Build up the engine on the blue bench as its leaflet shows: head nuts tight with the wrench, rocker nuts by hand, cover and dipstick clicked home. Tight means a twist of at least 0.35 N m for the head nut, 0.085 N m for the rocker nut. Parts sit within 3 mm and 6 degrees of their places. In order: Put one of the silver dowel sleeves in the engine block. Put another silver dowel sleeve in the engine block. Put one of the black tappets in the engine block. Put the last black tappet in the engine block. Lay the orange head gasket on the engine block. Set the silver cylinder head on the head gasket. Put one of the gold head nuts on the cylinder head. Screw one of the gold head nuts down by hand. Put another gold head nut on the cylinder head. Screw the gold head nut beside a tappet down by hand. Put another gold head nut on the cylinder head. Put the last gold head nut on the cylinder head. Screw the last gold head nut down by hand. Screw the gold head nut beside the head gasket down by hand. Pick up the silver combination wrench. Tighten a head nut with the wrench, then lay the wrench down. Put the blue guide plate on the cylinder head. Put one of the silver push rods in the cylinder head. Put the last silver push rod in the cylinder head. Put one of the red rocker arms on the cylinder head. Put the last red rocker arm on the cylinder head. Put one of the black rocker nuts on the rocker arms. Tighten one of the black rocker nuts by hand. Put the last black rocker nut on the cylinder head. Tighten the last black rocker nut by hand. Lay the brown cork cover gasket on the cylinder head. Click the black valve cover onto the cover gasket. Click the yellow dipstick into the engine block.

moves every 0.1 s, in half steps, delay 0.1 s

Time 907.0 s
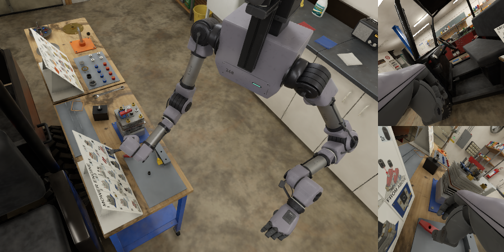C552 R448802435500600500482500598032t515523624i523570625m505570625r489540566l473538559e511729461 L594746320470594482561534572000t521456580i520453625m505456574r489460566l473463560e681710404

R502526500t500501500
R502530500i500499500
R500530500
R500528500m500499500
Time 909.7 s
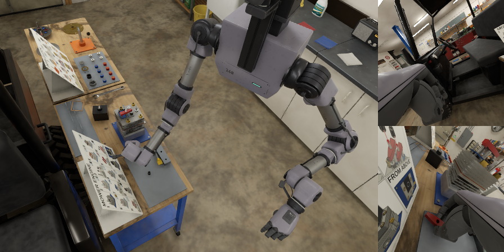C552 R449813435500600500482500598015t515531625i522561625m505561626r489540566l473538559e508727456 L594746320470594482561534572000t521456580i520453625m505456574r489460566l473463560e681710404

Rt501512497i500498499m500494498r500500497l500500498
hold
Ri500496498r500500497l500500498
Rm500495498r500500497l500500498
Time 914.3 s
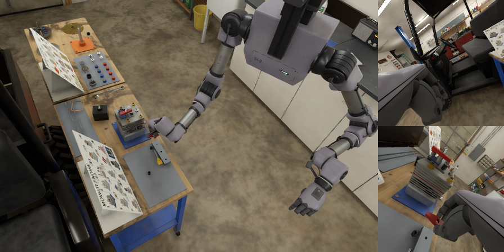C552 R479790456501600501453500588013t515533625i522561625m505560625r488542556l472540552e549732489 L627746343470594482561534572000t521456580i520453625m505456574r489460566l473463560e714710427

R486478493500464502500
R488478492500464502500
R490478490498464500500
R488478490498462500500
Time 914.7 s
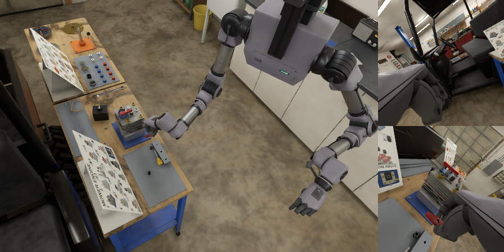C552 R476786454500600501432499573013t515533625i522561625m505560625r488542556l472540552e551733493 L627746343470594482561534572000t521456580i520453625m505456574r489460566l473463560e714710427

R488478492500462500500t500509497r500501500l500501499
R488478492500464500500
R488478492500464500500
R486478493500464500500
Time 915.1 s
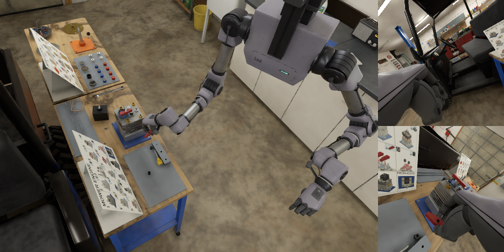C552 R473781452500600501415500552012t515533624i522561625m505560625r488543556l472541551e552734497 L627746343470594482561534572000t521456580i520453625m505456574r489460566l473463560e714710427

R487478497500462500500
R487476499498462500500
R486476501498464500500
R486478503500464500500
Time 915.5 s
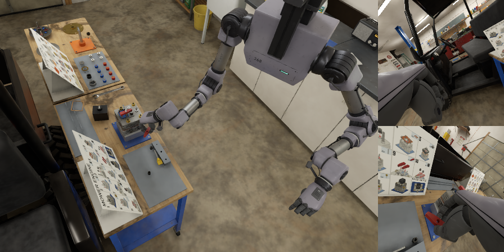C552 R471777451500600501404500527012t515533624i522561625m505560625r488543556l472541551e552734503 L627746343470594482561534572000t521456580i520453625m505456574r489460566l473463560e714710427

R484478503500462500500
R485478505500464500500
R485476505500464500500
R484476503498464500500
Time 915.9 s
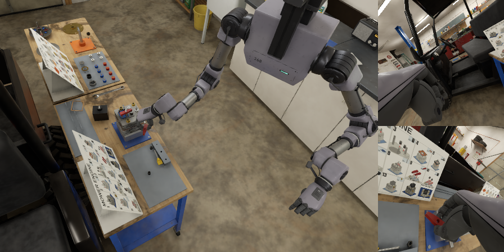C552 R468772452500600501400500501012t515533624i522561625m505560625r488543556l472541551e548734511 L627746343470594482561534572000t521456580i520453625m505456574r489460566l473463560e714710427

R486476503498462500500
R486476503500462500500
R485476505500462500500
R485478505500464498500
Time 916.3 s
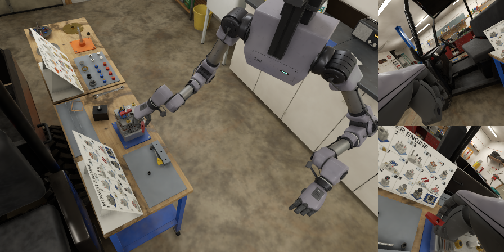C552 R465767452499600501403499474012t515533624i522561625m505560625r488543556l472541551e542731520 L627746343470594482561534572000t521456580i520453625m505456574r489460566l473463560e714710427

R484476503500462498500
R486476503500462500500
R486476503498464500500
R484476503498464500500
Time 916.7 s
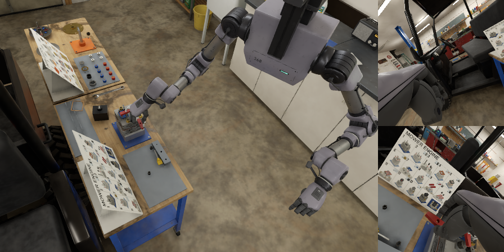C552 R462762453499600501414500449012t515533624i522561625m505560625r488543556l472541551e533726529 L627746343470594482561534572000t521456580i520453625m505456574r489460566l473463560e714710427

R484476503500464498500
R485476505500462498500
R484480510500462500500
R483486514500462500500
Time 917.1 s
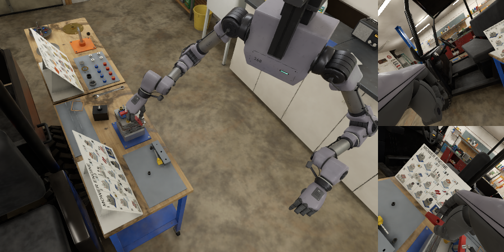C552 R459758454499600501430500429012t515533624i522561625m505560625r488543556l472541551e522718538 L627746343470594482561534572000t521456580i520453625m505456574r489460566l473463560e714710427

R481494518500464498500
R480496521498462498500
R478498521498462500500
R480498521500464500500
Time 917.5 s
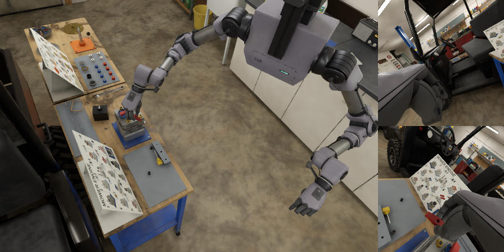C552 R455756457499600500452500412012t515533624i522561625m505560625r488543556l472541551e512705546 L627746343470594482561534572000t521456580i520453625m505456574r489460566l473463560e714710427

R480496521500464500500
R478494521500464500500
R478496521500464498500
R480498521500462498500
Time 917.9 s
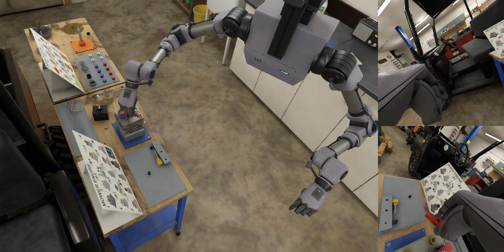C552 R451755462499600500476500403012t515533624i522561625m505560625r488543556l472541551e505695549 L627746343470594482561534572000t521456580i520453625m505456574r489460566l473463560e714710427

R480496521500462500500
R480496521500462500500
R480498523500462500500
R480498521500464500500
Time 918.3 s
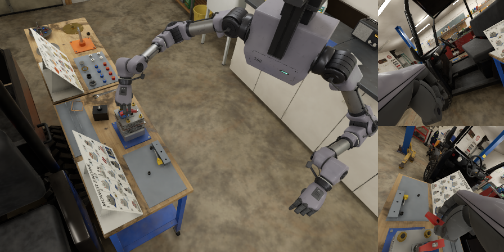C552 R446754466499600500503500400012t515533624i522561625m505560625r488543556l472541551e500692546 L627746343470594482561534572000t521456580i520453625m505456574r489460566l473463560e714710427

R480498521500464500500
R480496523500462500500
R478498529502462500500
R473502538502464500500
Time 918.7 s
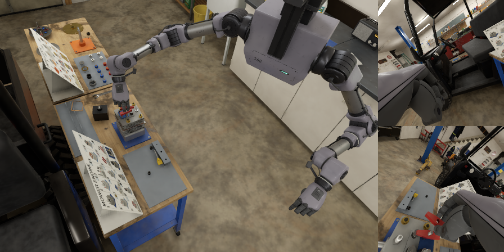C552 R442754470499600499529499404012t515533624i522561625m505560625r488543556l472541551e497693540 L627746343470594482561534572000t521456580i520453625m505456574r489460566l473463560e714710427

R474506540502466500500
R475508538502470500500t501508498m500494498
R483514526502480500500
R493520514500490500500
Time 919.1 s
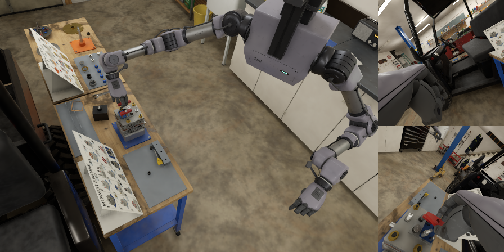C552 R437755478500600499551499414012t515533624i522561625m505560625r488543556l472541551e494694530 L627746343470594482561534572000t521456580i520453625m505456574r489460566l473463560e714710427

R499516504
hold
R498500500
hold
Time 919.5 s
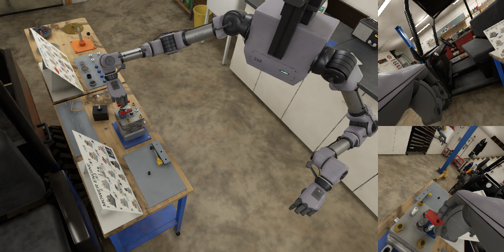C552 R436758480500600499555499417012t515533624i522561625m505560625r488543556l472541551e494695526 L627746343470594482561534572000t521456580i520453625m505456574r489460566l473463560e714710427

R500500500502500500500
hold
R498500498502498500500
R498504498502494502500
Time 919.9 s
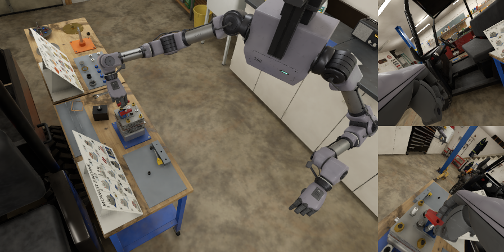C552 R436758480500600500555500417012t515533624i522561625m505560625r488543556l472541551e494695526 L627746343470594482561534572000t521456580i520453625m505456574r489460566l473463560e714710427

R497506497502492502500
R499506496
R500504498
R500504500
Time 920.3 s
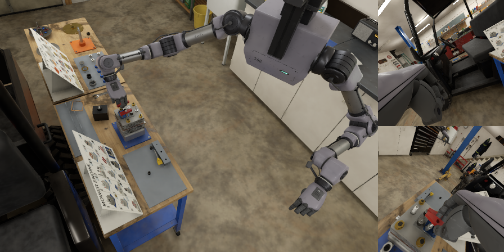C552 R436759479500600501559501419012t515533624i522561625m505560625r488543556l472541551e493696522 L627746343470594482561534572000t521456580i520453625m505456574r489460566l473463560e714710427

R500506500
hold
R500504500
R498504500
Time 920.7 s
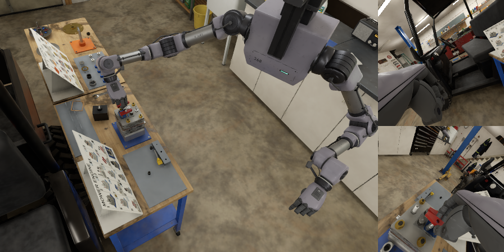C552 R436760479499600501559501419012t515533624i522561625m505560625r488543556l472541551e493696522 L627746343470594482561534572000t521456580i520453625m505456574r489460566l473463560e714710427

R500504500
R500504500
R500506500
R500506500i500497499m500496498
